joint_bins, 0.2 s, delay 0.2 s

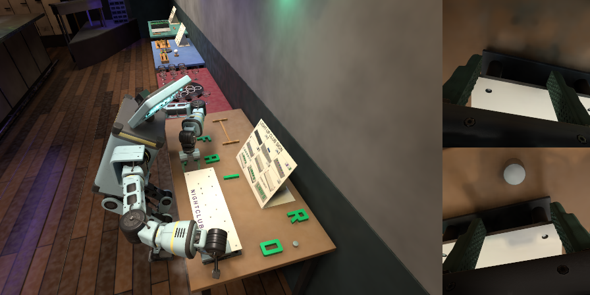R joints 116 87 -82 71 100 -99 -112, 395 -653 57, -4 22 -97, -99 -12 1, 74. L joints 123 1 -89 112 87 -79 29, 327 -115 54, 2 -21 -98, 99 12 -1, 75. Torso joints 361. Base. Camera 371 -1143 1018, 10 78 -62, 99 -14 -2

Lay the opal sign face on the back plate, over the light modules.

127 128 127 128 128 130 127 171 127 128 127 128 127 129 128 173 128 128 128 128
